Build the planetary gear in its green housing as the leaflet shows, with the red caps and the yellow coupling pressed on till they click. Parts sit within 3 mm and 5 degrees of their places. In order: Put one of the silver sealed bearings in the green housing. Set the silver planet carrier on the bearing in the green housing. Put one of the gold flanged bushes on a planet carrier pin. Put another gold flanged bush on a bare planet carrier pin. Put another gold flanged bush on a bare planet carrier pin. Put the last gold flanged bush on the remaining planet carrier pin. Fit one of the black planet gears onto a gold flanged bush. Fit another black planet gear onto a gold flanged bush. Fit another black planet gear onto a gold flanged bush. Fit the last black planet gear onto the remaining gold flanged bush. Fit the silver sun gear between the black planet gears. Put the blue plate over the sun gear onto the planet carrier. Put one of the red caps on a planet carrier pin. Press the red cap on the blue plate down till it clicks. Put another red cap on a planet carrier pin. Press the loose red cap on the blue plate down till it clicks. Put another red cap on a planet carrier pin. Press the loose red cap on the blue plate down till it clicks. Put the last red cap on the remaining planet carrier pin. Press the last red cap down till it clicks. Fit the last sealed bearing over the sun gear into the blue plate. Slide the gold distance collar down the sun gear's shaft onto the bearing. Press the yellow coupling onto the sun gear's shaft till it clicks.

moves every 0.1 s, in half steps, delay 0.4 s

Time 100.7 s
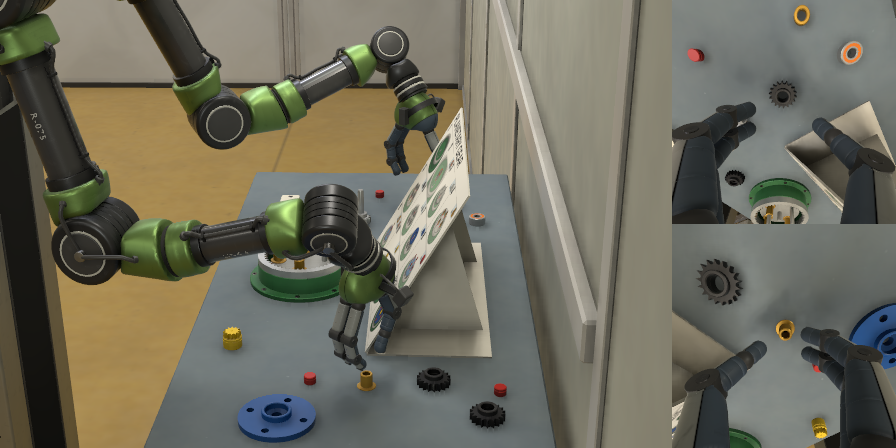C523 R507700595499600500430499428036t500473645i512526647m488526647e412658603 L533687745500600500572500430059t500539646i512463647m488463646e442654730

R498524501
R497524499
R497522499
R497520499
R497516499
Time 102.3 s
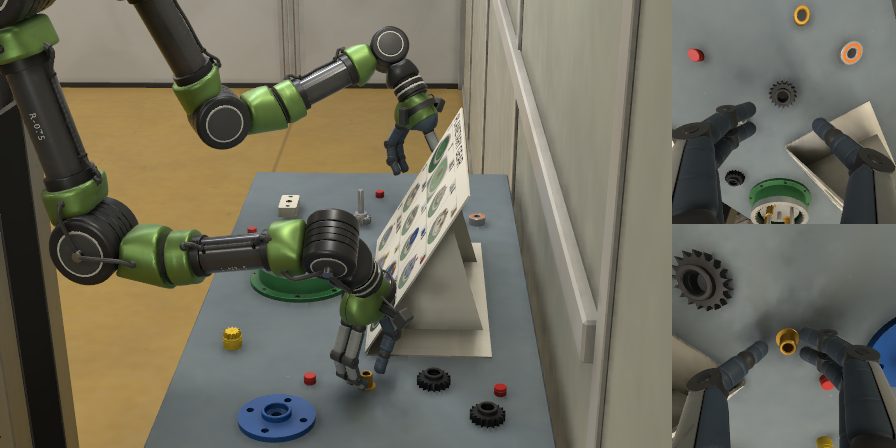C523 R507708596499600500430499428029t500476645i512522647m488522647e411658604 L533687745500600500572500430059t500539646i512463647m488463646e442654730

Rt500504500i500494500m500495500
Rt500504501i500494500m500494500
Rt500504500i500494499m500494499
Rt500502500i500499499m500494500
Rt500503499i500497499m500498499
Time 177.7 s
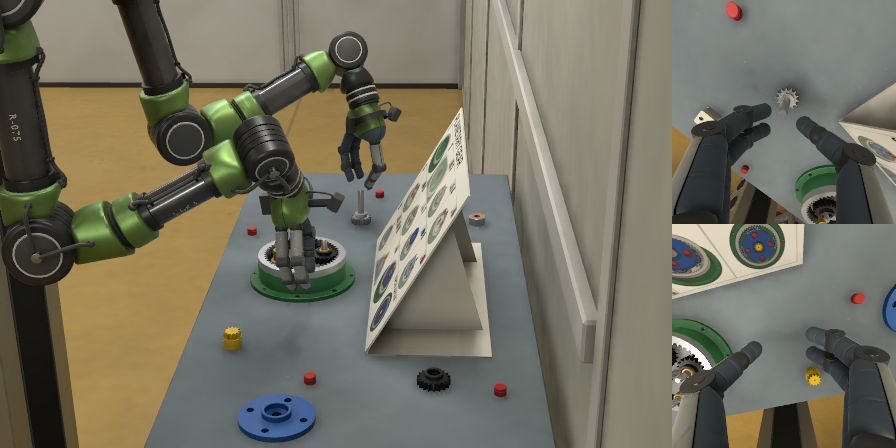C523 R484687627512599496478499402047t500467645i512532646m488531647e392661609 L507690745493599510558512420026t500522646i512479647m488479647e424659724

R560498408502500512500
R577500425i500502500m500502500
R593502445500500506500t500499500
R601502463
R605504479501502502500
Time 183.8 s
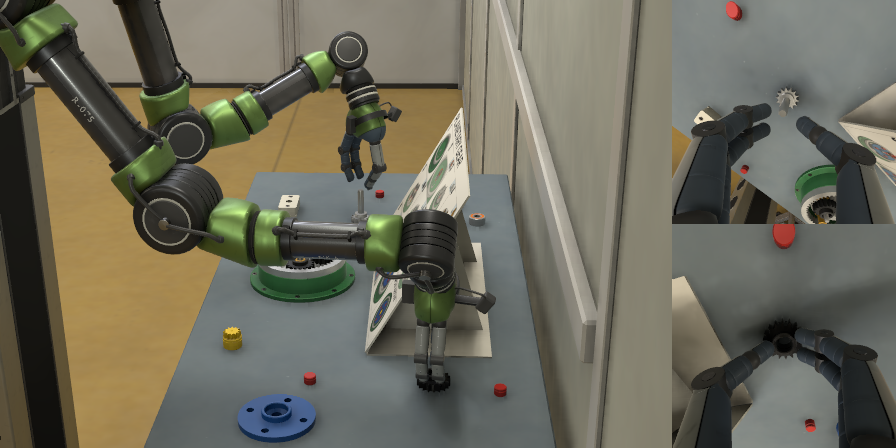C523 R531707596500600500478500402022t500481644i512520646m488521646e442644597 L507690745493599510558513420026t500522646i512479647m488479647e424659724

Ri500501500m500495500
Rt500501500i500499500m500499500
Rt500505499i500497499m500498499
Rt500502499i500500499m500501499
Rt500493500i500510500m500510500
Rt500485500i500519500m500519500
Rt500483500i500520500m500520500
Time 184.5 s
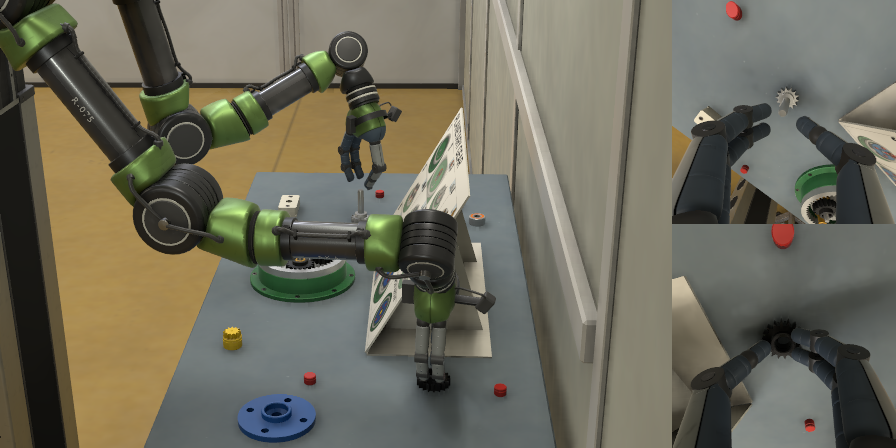C523 R531707596500600500478500402019t500479646i512515647m488515647e442644597 L507690744493599510558513420026t500522646i512479647m488479647e424659724

hold
hold
Rt500498500i500503500m500503500
hold
R498502501
R501508502
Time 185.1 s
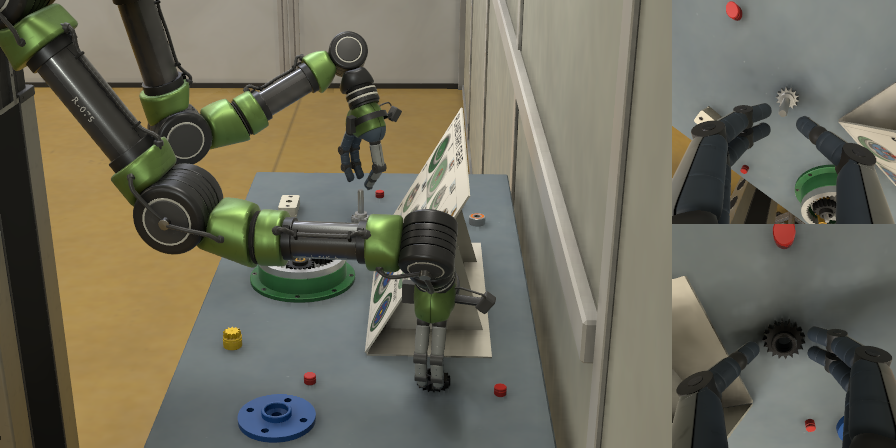C523 R531707596500600500478500402054t500463645i512534646m488534647e442644597 L507690745493599510558513420026t500522646i512479647m488479647e424659724

R501512502
R498514501
R497514499
R497512499
hold
R497504499
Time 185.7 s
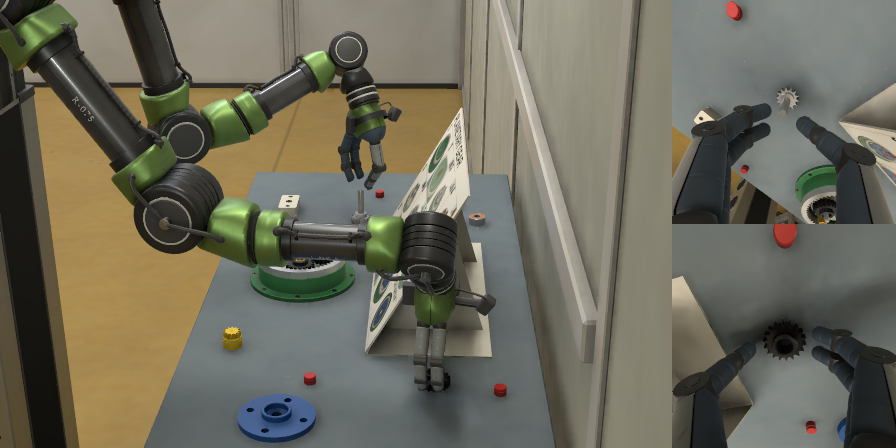C523 R531709596500600500478500402058t500461645i512537646m488537647e443644597 L507690745493599510558512420026t500522646i512479647m488479647e424659724

hold
hold
Rt500505500i500495500m500495500
hold
Rt500505500
Rt500505500i500495500m500495500
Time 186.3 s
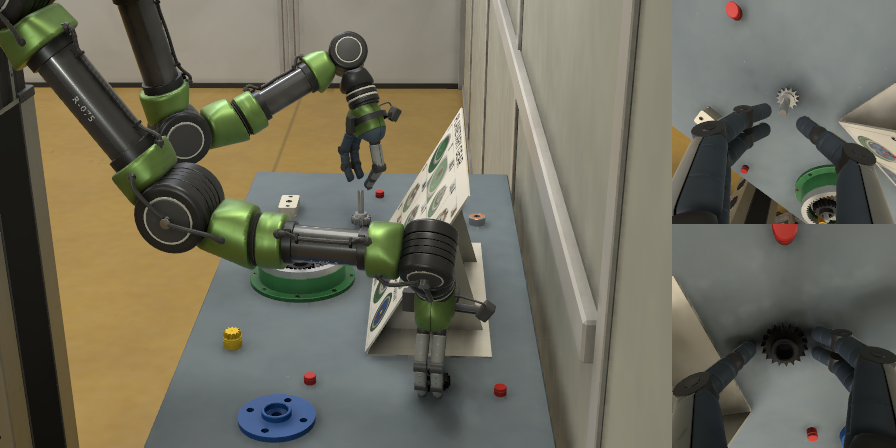C523 R531710596500600500478500402058t500461645i512537646m488537646e443644597 L507690745493599510558512420026t500522646i512479647m488479647e424659724

Rt500505500i500495500m500495500
Rt500505500i500495500m500495500
Rt500505500i500495500m500495500
Rt500501500i500495500m500495500
Ri500499500m500495500
Ri500500499m500495500
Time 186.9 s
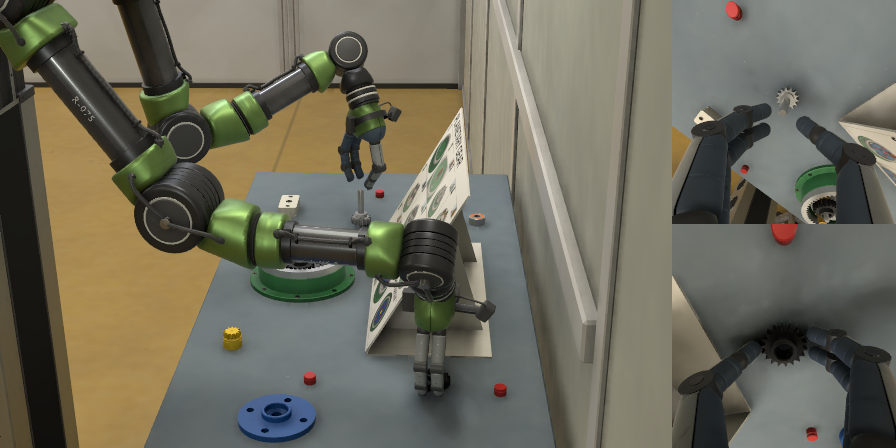C523 R531710596500600500478500402048t500467645i512531647m488533647e443644597 L507690745493599510558512420026t500522646i512479647m488479647e424659724

Rt500503499i500498499m500498499
Rt500508498i500494499m500495499
Rt500513497i500491498m500492498
R498500501t500518495i500487497m500487497
Rt500518495i500486497m500486497
Ri500485496m500485496
Ri500484496
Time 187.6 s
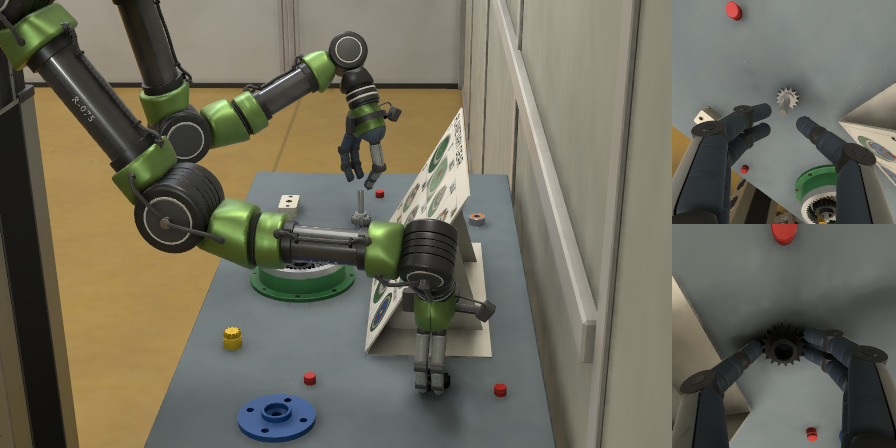C523 R531710596500600500478500402041t500470645i512528646m488528646e443644597 L507690745493599510558512420026t500522646i512479647m488479647e424659724

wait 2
R498496501
R498494501
R496490501
R498486501
R496486499
R497486499
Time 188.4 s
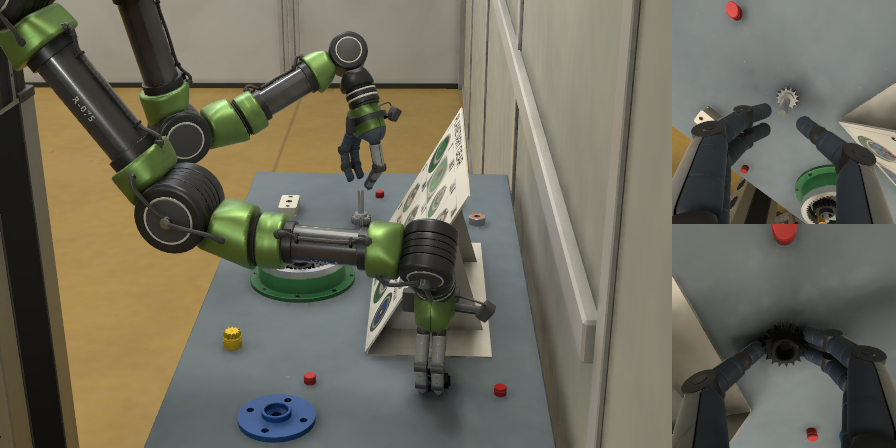C523 R531710596500600499478499402039t500471645i512528646m488528646e443644597 L507690744493599510558513420026t500522646i512479647m488479647e424659724

hold
hold
R498496501
hold
hold
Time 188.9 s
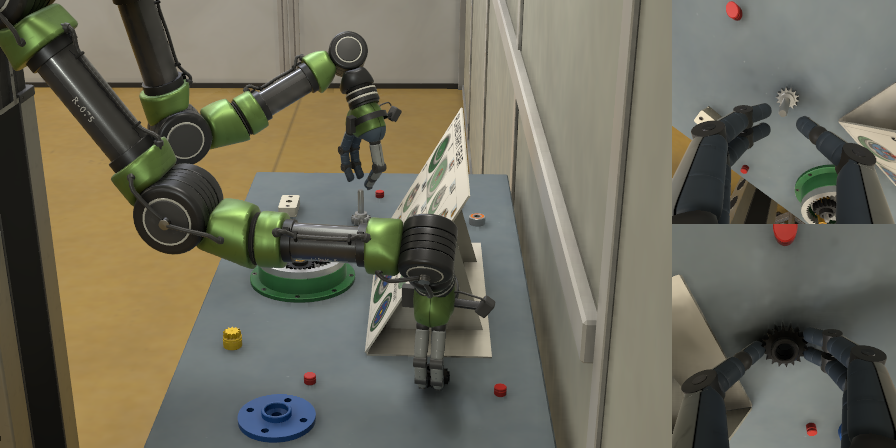C523 R531709596500600500478500402039t500471645i512528646m488528646e442644598 L507690745493599510558512420026t500522646i512479647m488479647e424659724

hold
R497488499
R497478499
R497462499
R496448499
R496434499
R494426502
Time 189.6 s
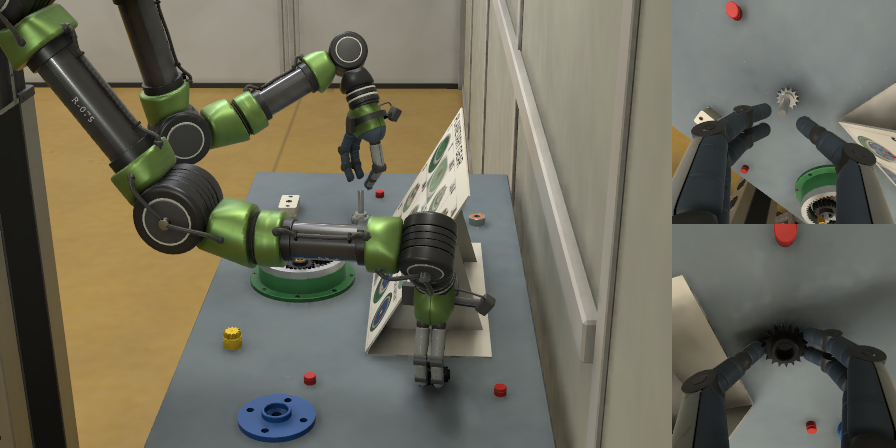C523 R531707596500600500478500402039t500471645i512528646m488528646e442644598 L507690745493599510558513420026t500522646i512479647m488479647e424659724

R484422502
R470426505
R449440506
R432454506
R416474509500498500500
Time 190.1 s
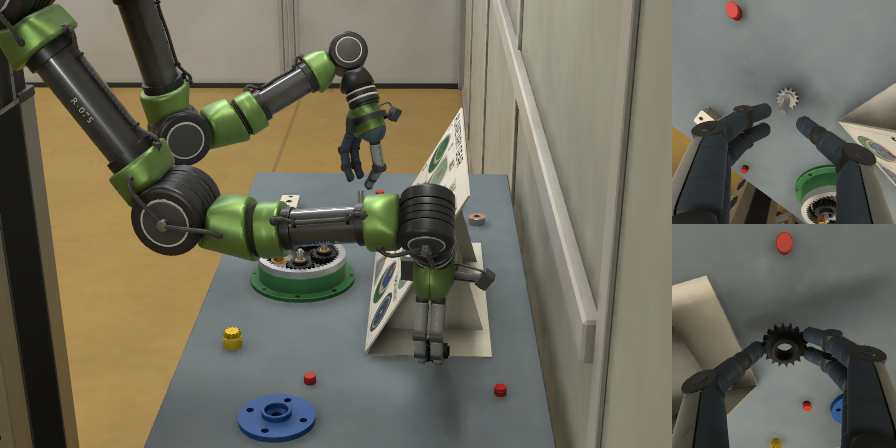C523 R530695596500600500478500402039t500471645i512528646m488528646e441645598 L507690745493599510558513420026t500522646i512479647m488479647e424659724

R404486512
R392496514501498502500
R383498513501498502500
R381498512
R381498513
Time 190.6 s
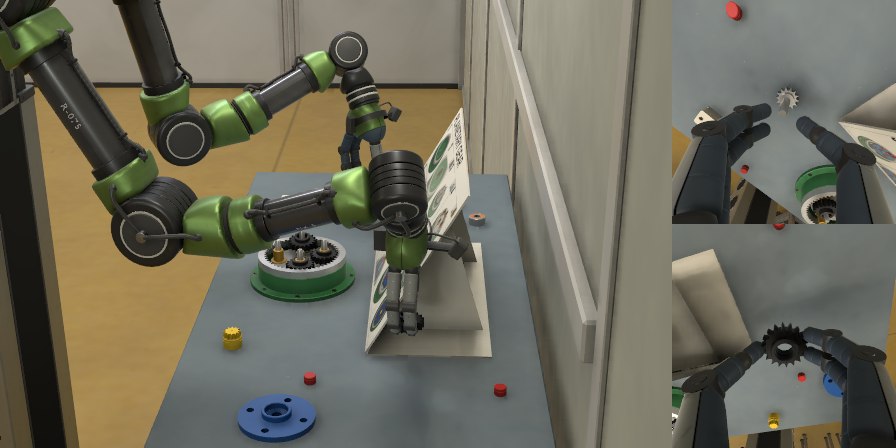C523 R517687598501600500478500402039t500471645i512528646m488528646e431651600 L507690745493599510558513420026t500522646i512479647m488479647e424659724

R387498522501498502500
R392500535
R401498555
R412498573500498500500
R430498589
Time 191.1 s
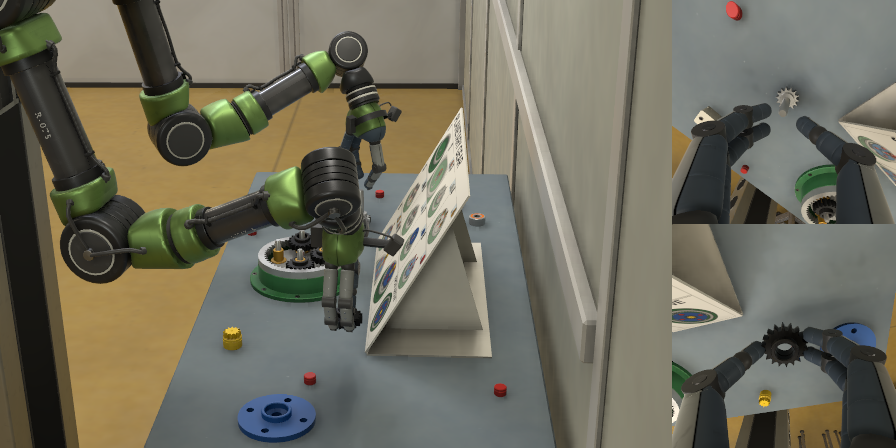C523 R497687600500600500479500402039t500471645i512528646m488528646e415657603 L507690745493599510558512420026t500522646i512479647m488479647e424659724

R448500602500498500500
R463500609
R472500615
R478498621
R481496624502498499500
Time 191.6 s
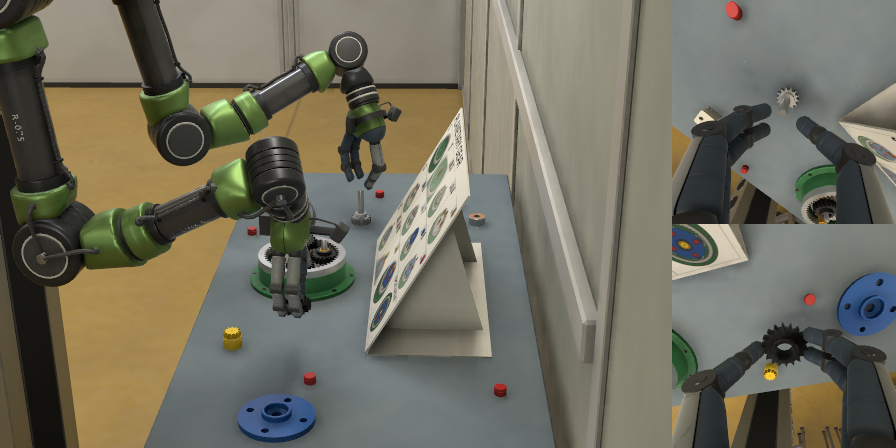C523 R478687615500600499481499402039t500471645i512528646m488528646e395661608 L507690745493599510558513420026t500522646i512479647m488479647e424659724

R486494624
R488496624
R487496622
R486498620
R485498612503498501500
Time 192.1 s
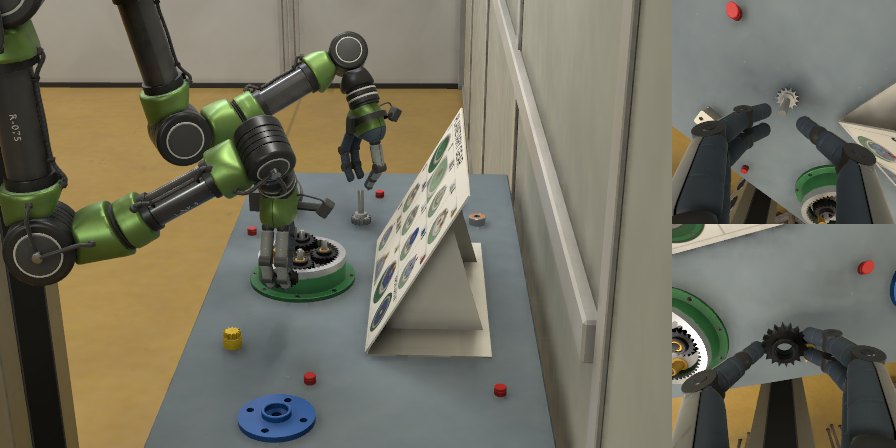C523 R474687639500600499482499402039t500471645i512528646m488528646e391661609 L507690745493599510558513420026t500522646i512479647m488479647e424659724

R485498604
R487498592
R488498583
R492498571
R492498560
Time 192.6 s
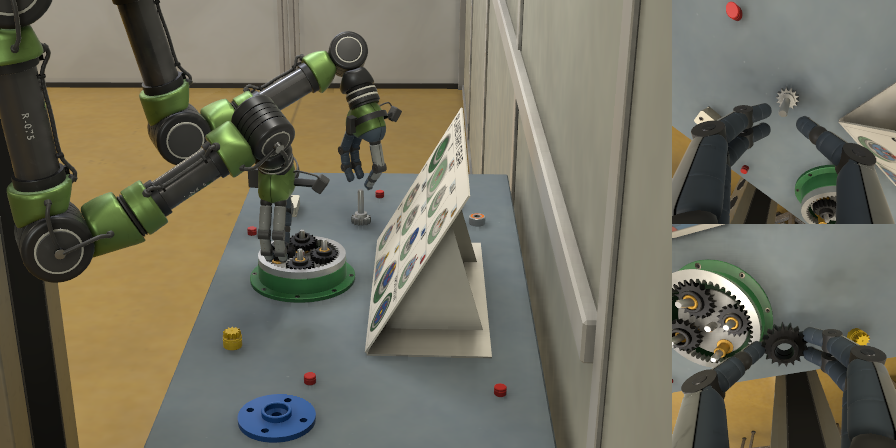C523 R472686662500600499482499402039t500471645i512528646m488528646e395661612 L507690745493599510558513420026t500522646i512479647m488479647e424659724

R494500549
R495500544
R494502541
R493504539
R494508536
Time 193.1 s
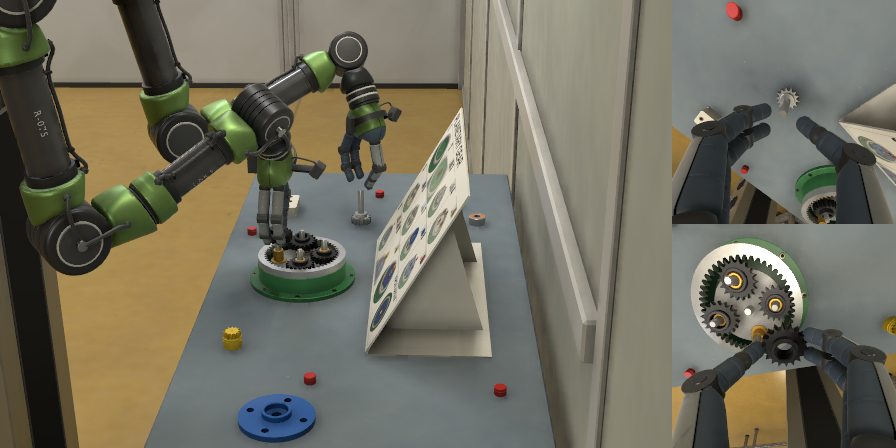C523 R471687676499600500483500402039t500471645i512528646m488528646e400660615 L507690745493599510558512420026t500522646i512479647m488479647e424659724

R496512531
R497516520
R497518510
hold
hold
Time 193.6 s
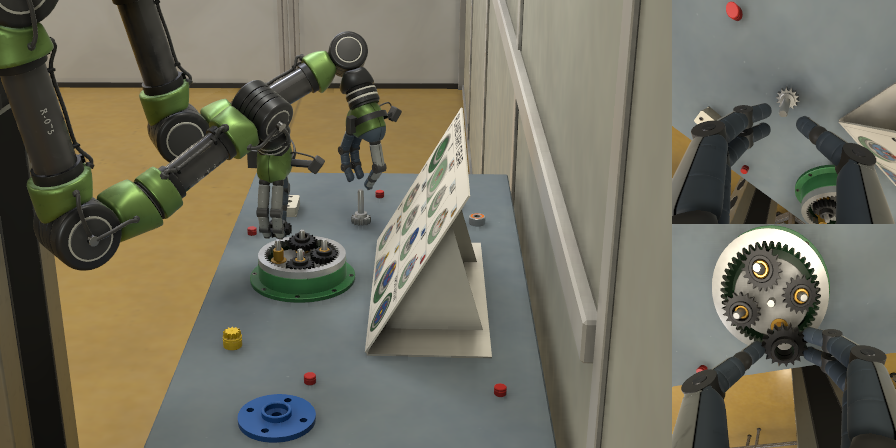C523 R470688684499600500483500401039t500471645i512528646m488528646e402660618 L507690745493599510558512420026t500522646i512479647m488479647e424659724

hold
R497500499499498498500
hold
hold
R499498498500500500500
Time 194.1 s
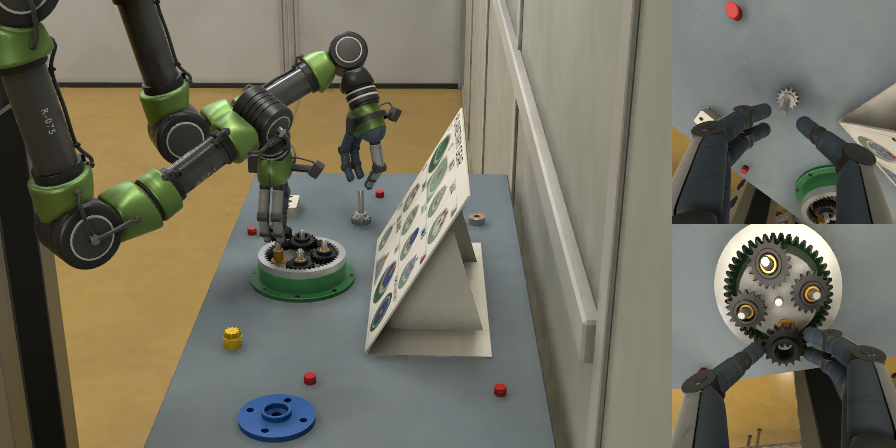C523 R470690686499600500483500402039t500471645i512528646m488528646e401660618 L507690745493599510558512420026t500522646i512479647m488479647e424659724

R499500498
R499504496500502500500
R499508496t500516496i500484495
R498510494500504500500
R498510494
R498510494500504500500
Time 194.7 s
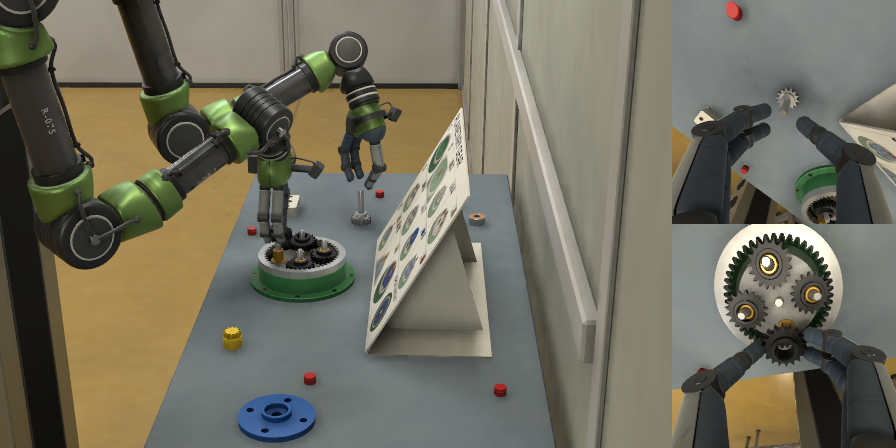C523 R470691686500600500483500401039t500471645i512528646m488528646e401660618 L507690745493599510558512420026t500522646i512479647m488479647e424659724

R499512496
R499512496
R497512499
R497512497
R497512499
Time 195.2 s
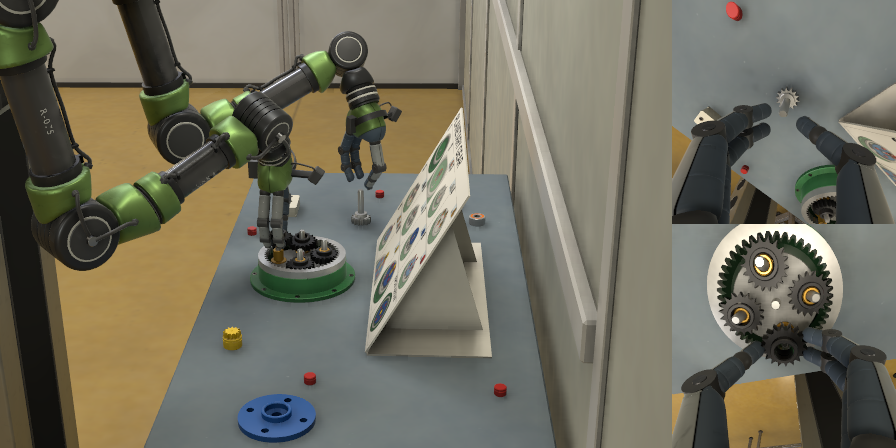C523 R470693685500600499481499402039t500471645i512527646m488527646e401660618 L507690745493599510558512420026t500522646i512479647m488479647e424659724

R497512497
R497512499
R497512499
R497510499
hold
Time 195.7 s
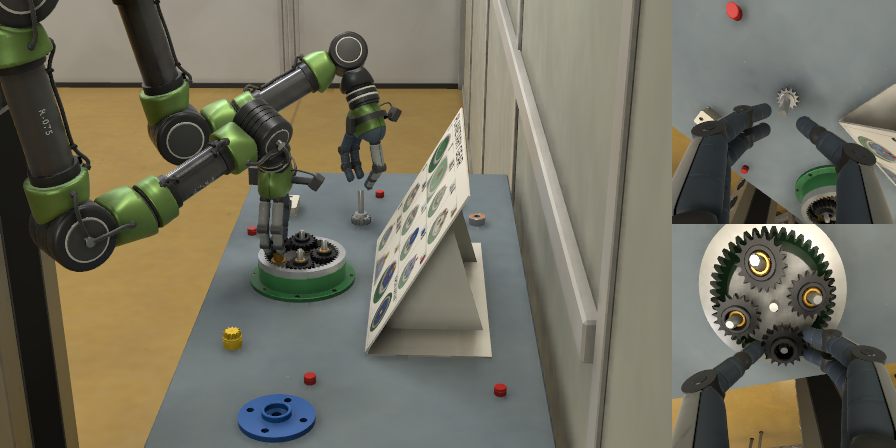C523 R470696685500600499481499402039t500471645i512527646m488527646e400660617 L507690745493599510558512420026t500522646i512479647m488479647e424659724

hold
hold
hold
R497500499t500509498i500492498m500493499
Rt500501500i500499500m500499500
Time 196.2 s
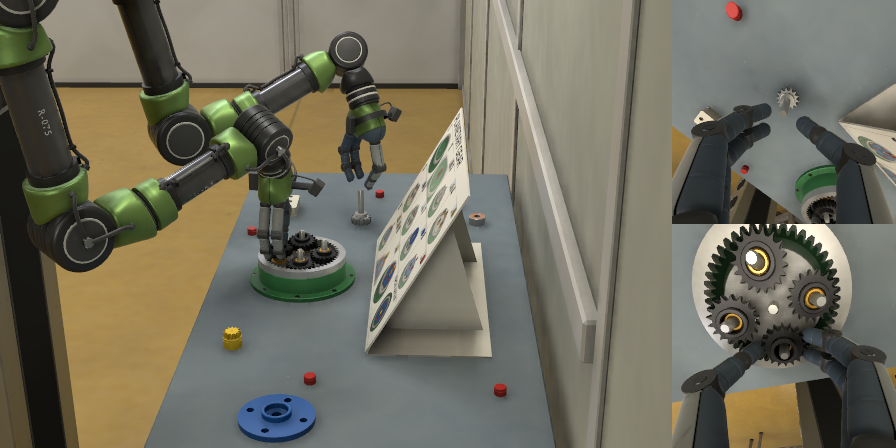C523 R470698685500600499481499402039t500471645i512527646m488527646e399660617 L507690745493599510558512420026t500522646i512479647m488479647e424659724

Rt500499500i500501500m500502500
Rt500498500i500503500m500503500
Rt500497500i500504500m500504500
Rt500495500i500506500m500507500
Rm500508500
Ri500504500m500508500
Rm500507500
Rm500505501
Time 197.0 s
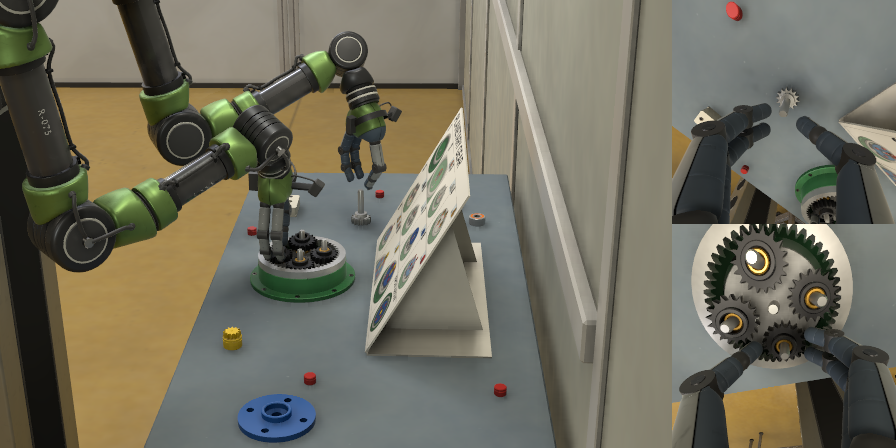C523 R470698685500600499481499402044t500468645i512530646m488529646e399660617 L507690745493599510558512420026t500522646i512479647m488479647e424659724

hold
hold
R497490497m500500501
R497480497
R497466497m500498500
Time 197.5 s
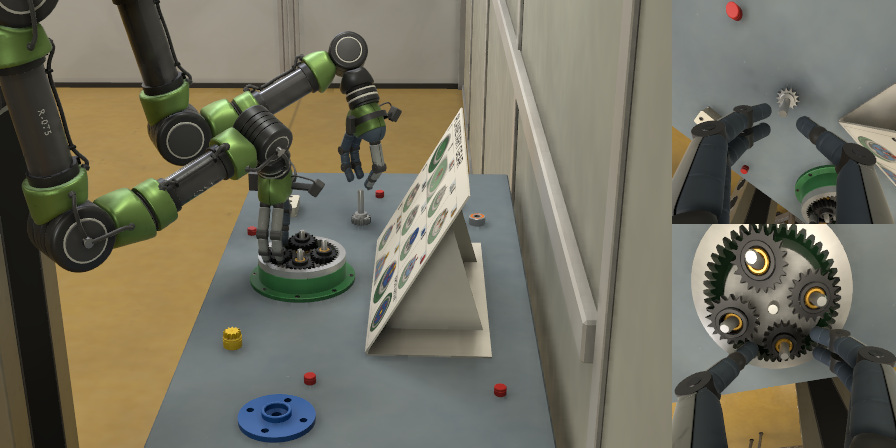C523 R470698685500600499481499402056t500464645i512535646m488539646e399660617 L507690745493599510558512420026t500522646i512479647m488479647e424659724

R500458500t500501500i500499500m500496499
R504460505500498500500t500502500m500498499
R510466511500496500500t500506499i500496500m500496499
R518478521500494500500t500505500i500496500m500495500
R527486528500492500500t500504500i500492500m500491500
R534494534500490500500t500504501i500496501m500490501
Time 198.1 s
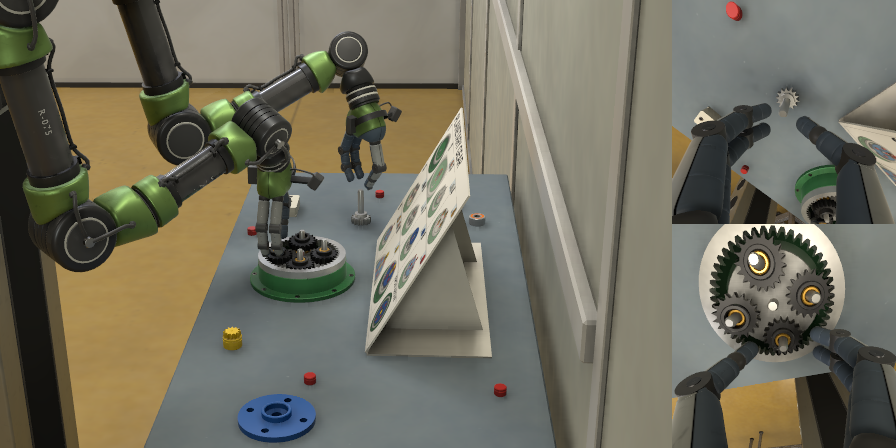C523 R470694685500600499481499402055t500464645i512535646m488538647e400660617 L507690745493599510558512420026t500522646i512479647m488479647e424659724

R537496538502488499500t500504500i500492500
R535500536502490499500t500504500i500496500
R528504530502492499500t500505500i500495500m500495500
R518514521500494500500i500496500
R510522509t500501500i500499500m500498499
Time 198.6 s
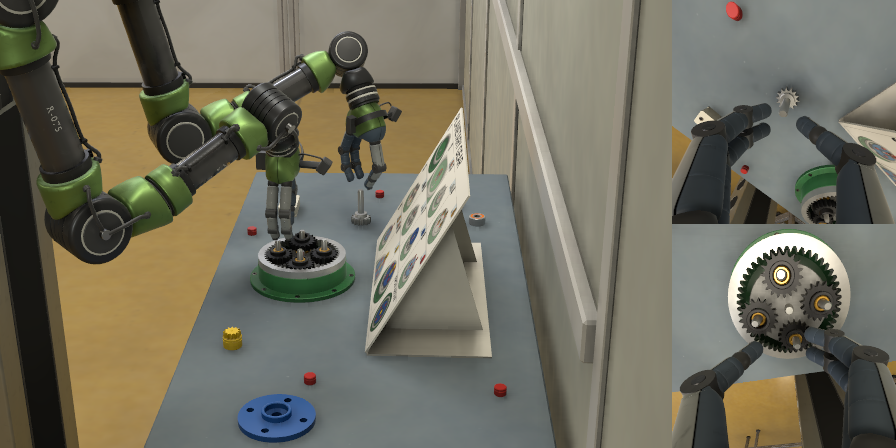C523 R475690690500600499486499401040t500470645i512528647m488528647e408658623 L507690745493599510558512420026t500522646i512479647m488479647e424659724

R503524503t500504499i500496499m500496499
R498522501t500502500i500499500m500499500
R497520499t500504499i500497499m500497499
R496516499t500507498i500495499m500495499
R497512497502496499500t500500501i500500501m500501500
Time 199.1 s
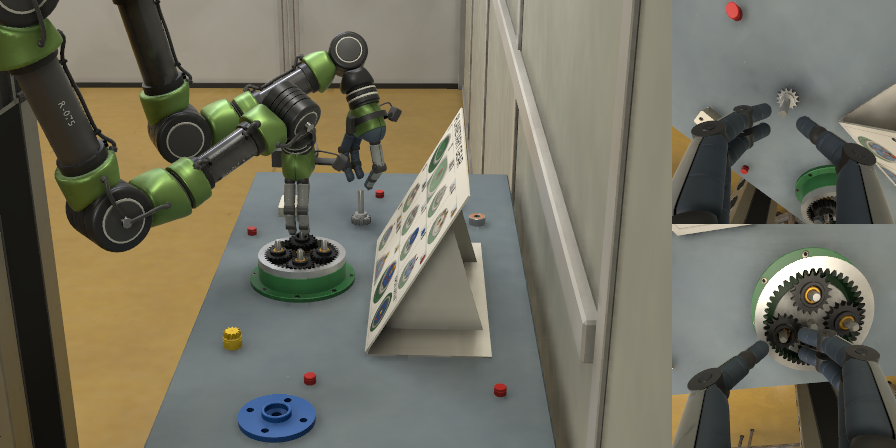C523 R480692695499600499491499400030t500475645i512523646m488522646e412657626 L507690745493599510558512420026t500522646i512479647m488479647e424659724

R497506497500492500500t500498501
R499506496500490500500i500503501
R499502498500488500500
R499500498499488498500
R497500499500488500500
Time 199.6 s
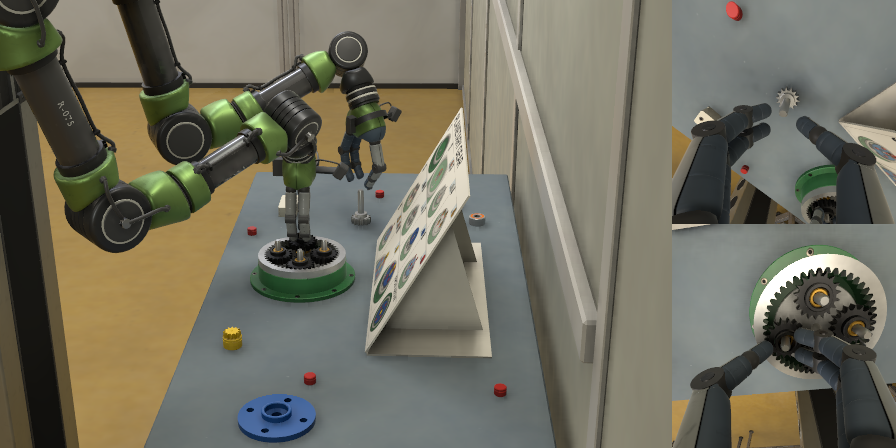C523 R480695695500600500491500400021t500480644i512519646m488518646e411657626 L507690745493599510558512420026t500522646i512479647m488479647e424659724

R497500499500490500500
R498500501500490500500
hold
hold
hold
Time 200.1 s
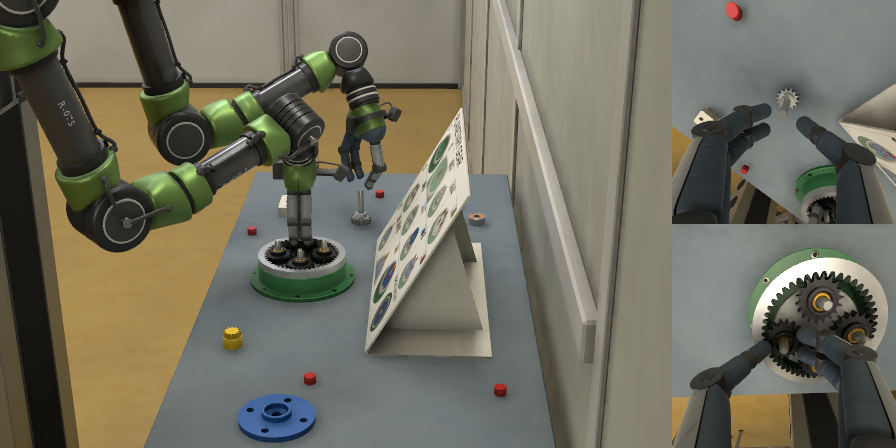C523 R480697695500600499499499400027t500477645i512522647m488521646e412657626 L507690745493599510558512420026t500522646i512479647m488479647e424659724

hold
R497502497
R499504496500498500500
R499506496500496500500
R499506498
R497506499502496499500
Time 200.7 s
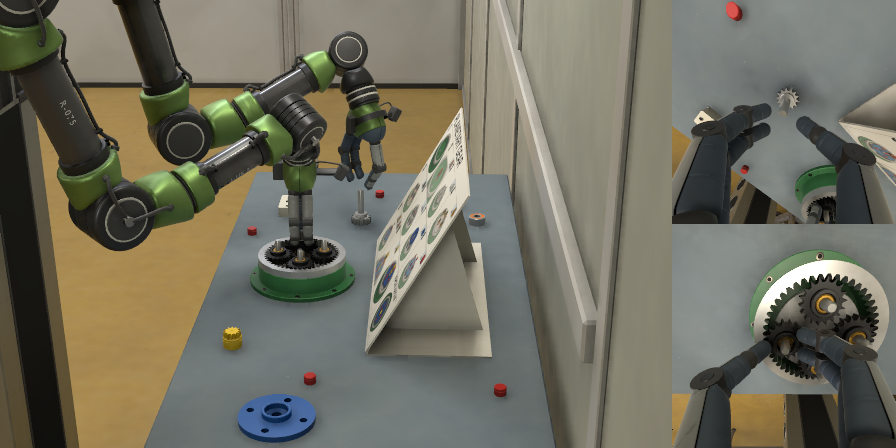C523 R480697695500600499503499400027t500477645i512522647m488521646e413656626 L507690745493599510558512420026t500522646i512479647m488479647e424659724

R497504499502496499500
hold
hold
hold
R499494498
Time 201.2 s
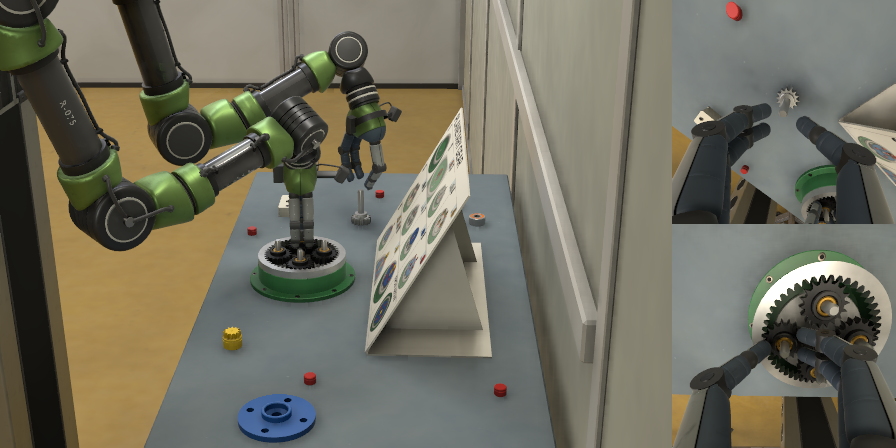C523 R480698695500600500505500400027t500477645i512522647m488521646e412657626 L507690745493599510558512420026t500522646i512479647m488479647e424659724

R499486498
R500482500
R499482503
R497488503
hold
hold
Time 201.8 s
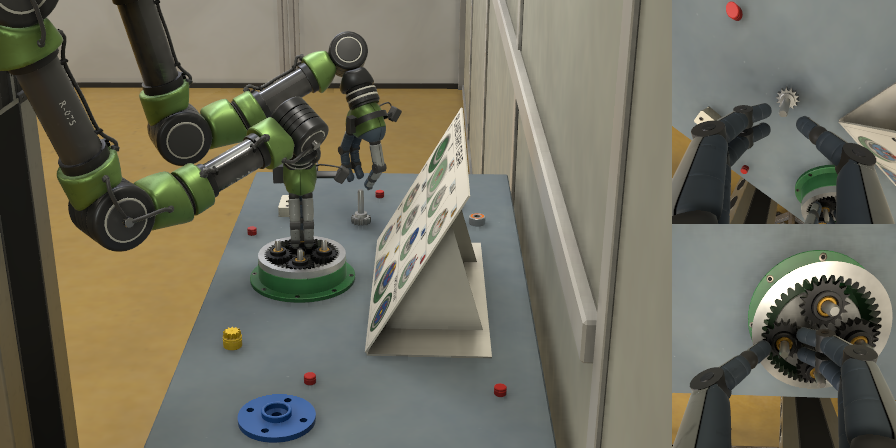C523 R480698695500600500506500400027t500477645i512522647m488521646e413657626 L507690745493599510558512420026t500522646i512479647m488479647e424659724

Rt500504500i500496500m500497500
Rt500505500i500495500m500496500
Ri500495500
Rt500505500i500495500m500496500
Rt500505500i500495500m500496500
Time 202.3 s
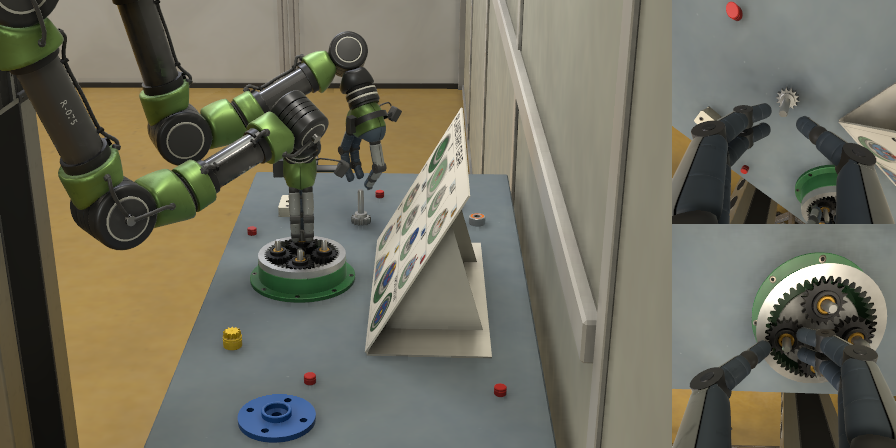C523 R480696695500600500506500400027t500477645i512522647m488521646e413656627 L507690745493599510558512420026t500522646i512479647m488479647e424659724

Rt500505500i500495500m500496500
Rt500505500i500495500m500496500
Rt500505500i500495500m500496500
Rt500505500i500495500m500496500
Rt500505500i500495500m500496500
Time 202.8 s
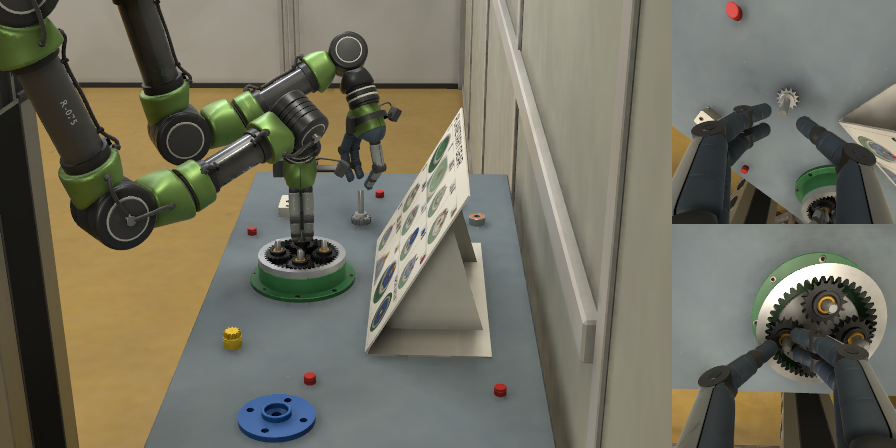C523 R480695695500600500506500400011t500486645i512514647m488515646e413656627 L507690745493599510558512420026t500522646i512479647m488479647e424659724

Rt500501500i500495500m500496500
Rt500499500m500496501
R499498496m500496500
Rm500495500
R501498497t500505498i500497498m500498498
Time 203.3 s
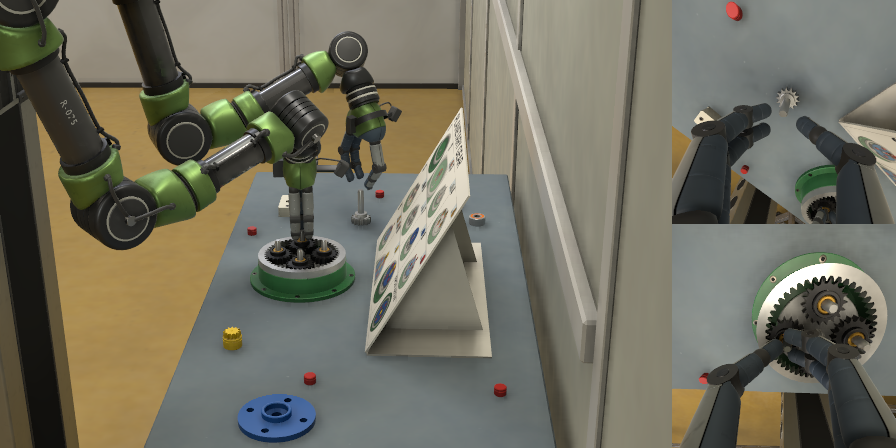C523 R480695696500600500506500400001t500491646i512507647m488510646e413656627 L507690745493599510558512420026t500522646i512479647m488479647e424659724

Rt500508497i500495498m500497498
R502498499i500495498
hold
R501498497
Rt500506498i500497499m500497499
Rt500507497i500497498m500496498
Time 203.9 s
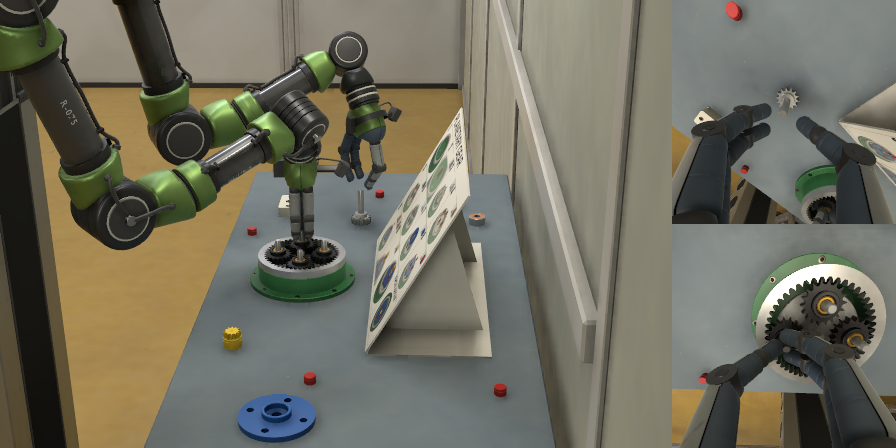C523 R480695695500600500506500400000t500492645i512504646m488506646e413656627 L507690745493599510558512420026t500522646i512479647m488479647e424659724

Rt500508497i500496498
Rm500496498
Rt500507497
hold
Rt500504498i500501500m500499499
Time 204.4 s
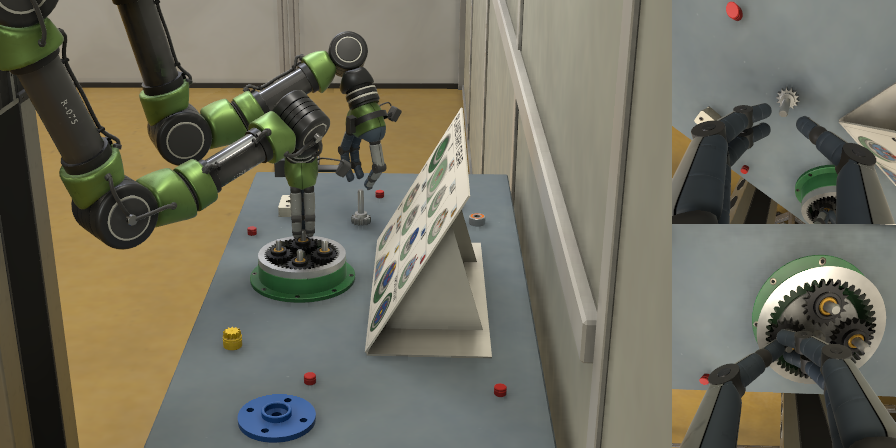C523 R481695695500600500506500400000t500493645i512501645m488506645e414656627 L507690745493599510558512420026t500522646i512479647m488479647e424659724

Rt500493500i500512502m500509501
Rt500481501i500522502m500519502
Rt500478501i500526502m500520502
Rt500482501i500522501m500519501
Rt500491500i500512500m500510500
Ri500505500
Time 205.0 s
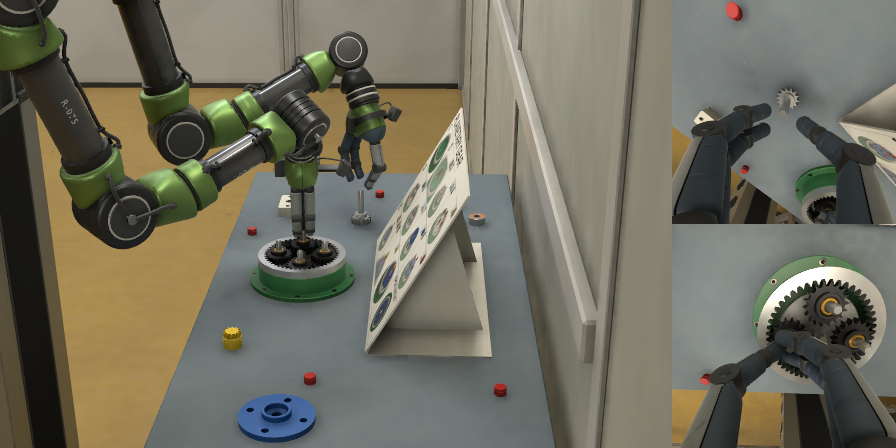C523 R481695696500600500506500400000t500493644i512501644m488506645e414656627 L507690745493599510558512420026t500522646i512479647m488479647e424659724

Rm500501500
hold
hold
R497490497
R497480497
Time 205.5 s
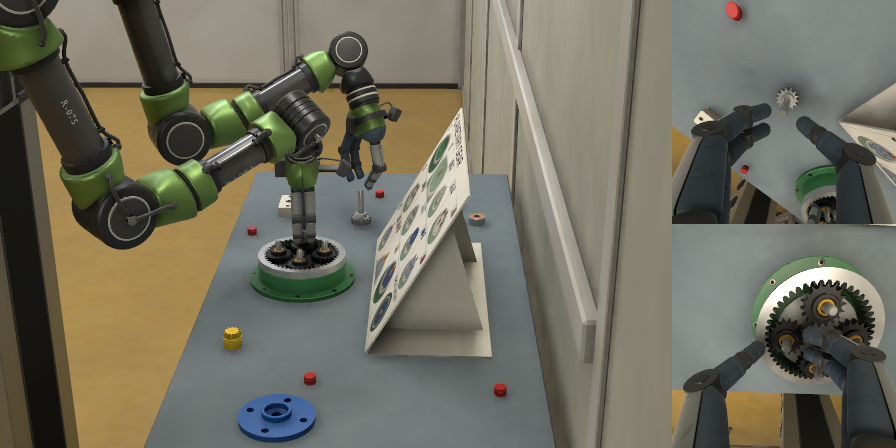C523 R481695695500600500506500400040t500471645i512528646m488528647e414656627 L507690745493599510558512420026t500522646i512479647m488479647e424659724

R497466497
R498458494t500499500i500501500m500501500
R498458482500502500500
R497464469500504500500t500497500i500503500m500502500
R497474456500506500500t500498500m500502500
R496484453500508500500t500497500i500504500m500503500
R493492447498510501500
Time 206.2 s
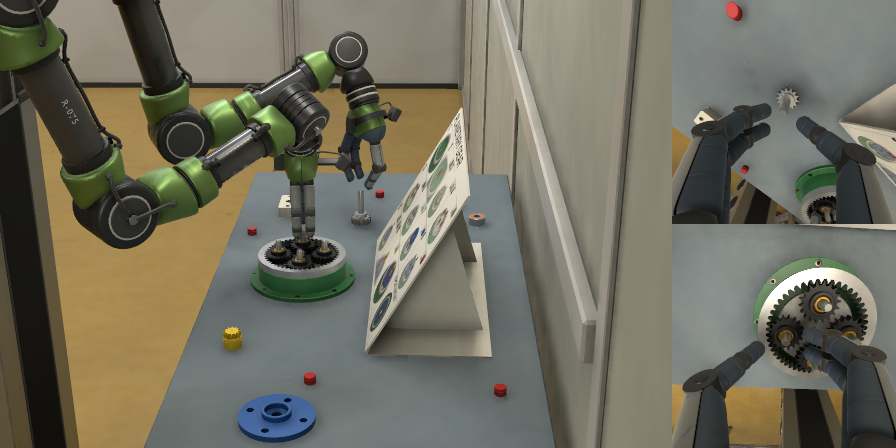C523 R481691695500600500506500400040t500471645i512528646m488529647e414656627 L507690745493599510558512420026t500522646i512479647m488479647e424659724

R494496443498510501500t500496500i500504500m500504500
R493498434500510500500
R491500422500512500500t500496500i500504500m500504500
R492500409500514500500t500495500i500504500m500505500
R494500396500518500500i500504500
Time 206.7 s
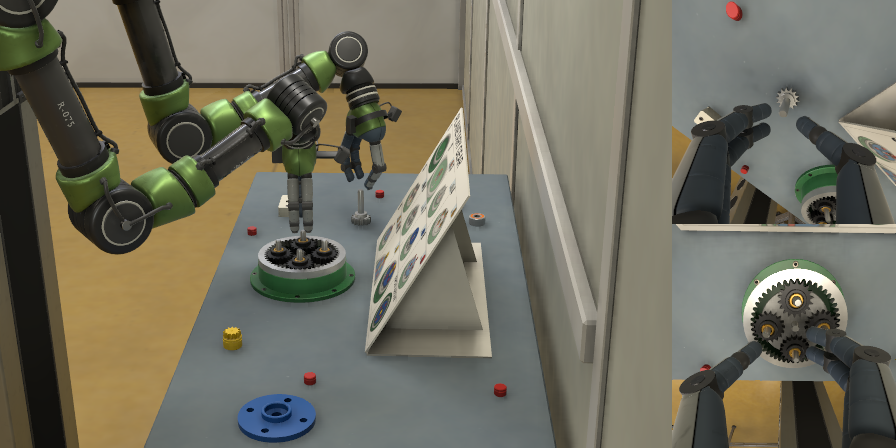C523 R480687688500600500502500400047t500468645i512532646m488531647e412657624 L507690745493599510558512420026t500522646i512479647m488479647e424659724

R494498385500518500500t500494500i500506500m500506500
R493498377500520500500t500496500i500504500m500504500
R491498376498520501500t500493500i500507500m500507500
R491500376498520501500t500497500i500504500m500504500
R491500382497520499500t500493500i500507500m500507500
